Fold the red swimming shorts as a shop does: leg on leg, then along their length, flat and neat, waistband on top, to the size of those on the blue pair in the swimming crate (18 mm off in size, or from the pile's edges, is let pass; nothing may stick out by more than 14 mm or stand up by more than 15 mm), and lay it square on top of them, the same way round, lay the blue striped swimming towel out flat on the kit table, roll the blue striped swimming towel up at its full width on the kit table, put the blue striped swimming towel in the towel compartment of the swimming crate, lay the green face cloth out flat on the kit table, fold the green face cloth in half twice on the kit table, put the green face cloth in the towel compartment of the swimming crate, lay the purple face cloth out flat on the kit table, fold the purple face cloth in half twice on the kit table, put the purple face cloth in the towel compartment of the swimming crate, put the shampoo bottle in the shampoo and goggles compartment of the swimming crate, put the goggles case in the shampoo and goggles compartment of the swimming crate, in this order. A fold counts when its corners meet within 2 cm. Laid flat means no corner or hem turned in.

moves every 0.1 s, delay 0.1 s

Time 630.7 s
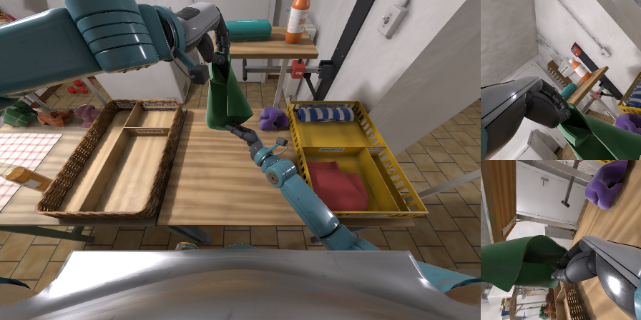C557 R491593346410469531514548587000t514538626i520551626m504550626e568604250 L487540351524582552469557424003t518460622i522442625m504441625e395529295 E500557

R515498501502495485500 L491510506494489499500m500506498
R515498502502495485500 L491509506494489499500
R514497501502495485500 L493510506495489499500
R513497501502496485500 L493511506495489500500
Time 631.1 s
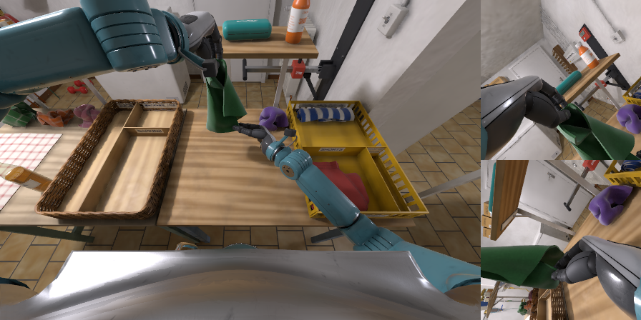C557 R497593347404488524517542589000t514538626i520551626m504550627e581600256 L483544353518586548483551416003t517460623i522442625m504442625e398529297 E500557

R513497502502496486500 L493511506494489500500
R513498502502495486500 L493510506494489499500
R513497501502495485500 L493510506494489499500
R512497501502495485500 L493511506494489499500
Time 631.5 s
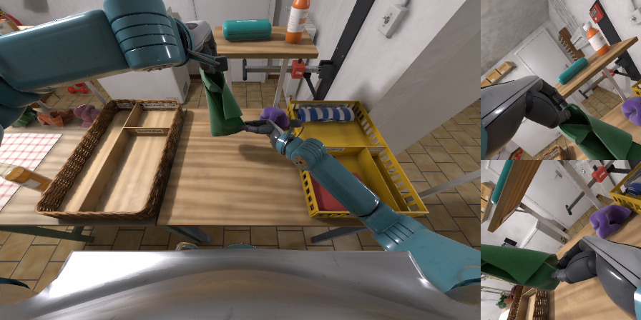C557 R502592347402509518520536591000t514539626i520551626m504550627e591594262 L480549355512590543497543410003t517460623i522442625m504442625e401529299 E500557

R512496502502495485500 L493511506495489499500
R512496502502495485500 L493512506495489499500
R511495502502496485500 L494512505494489499500
R510495502502496486500 L494512505494489499500t501486495
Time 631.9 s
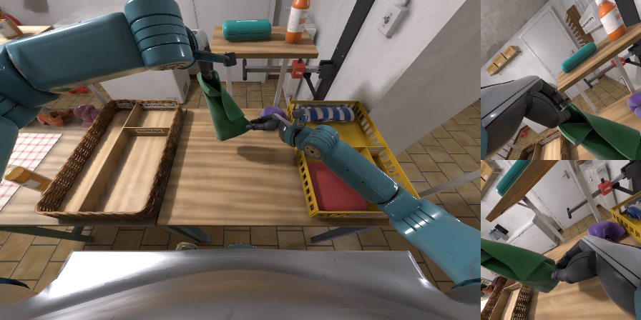C557 R507591348405529512521528594000t514539626i520551626m504550627e598586268 L477554358507593537513536407003t516461623i522442625m504442625e405531301 E500557

R510494502502495486500e512479515 L495513505494489499500e510500504
R509494502502495485500e511478515 L495514505494489499500
R509494502502495485500 L496514506495489500500i499511496
R508494502502495485500 L496515505495489500500
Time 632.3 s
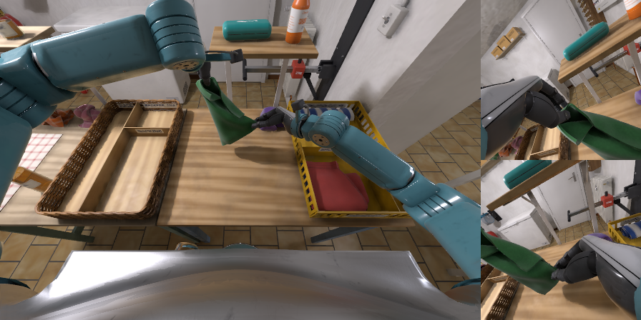C557 R512590348413549508520521596000t514539626i520551626m504550627e603579274 L474560360503596529528527408003t516461623i522443625m504442625e409532303 E500557

R508493503501496485500 L496515505494489499500
R507492503502496485500 L496515505494489499500i499511496
R506493503502495486500 L497515505495489499500
R506493503502495486500 L498516504495489499500m501506498
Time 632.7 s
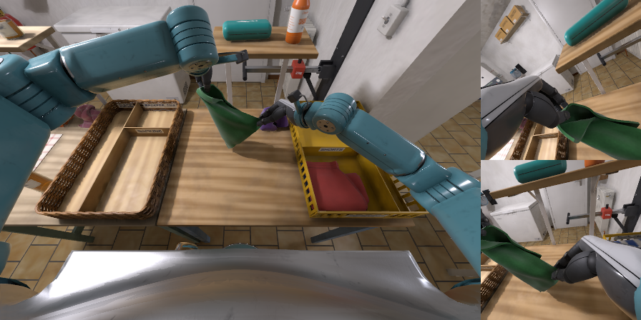C557 R515588349425566504517514598000t514539625i520552626m504550627e604572280 L473567361500598521543519412003t515461623i522443625m504442625e414534305 E500557

R505493503502496485500 L499516504494490499500
R504492503502496485500 L499516504494490499500m500506497
R504492503501495485500 L499516504495489499500i499511496
R504492503501495485500 L499516504495489499500
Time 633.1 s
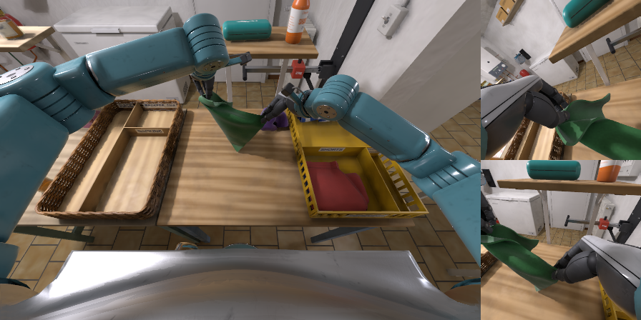C557 R518586351441581502513507599000t514539625i520552626m504550627e603566285 L472574363499599513557511418003t515462623i522444625m504442625e419538306 E500557

R503492503502495485500 L500517504495489499500t502484494
R502492503502496485500 L500517504494489499500
R502492504502496485500 L500517504494489499500e515503502
R501493504502496487500 L501516503495490499500e514499502
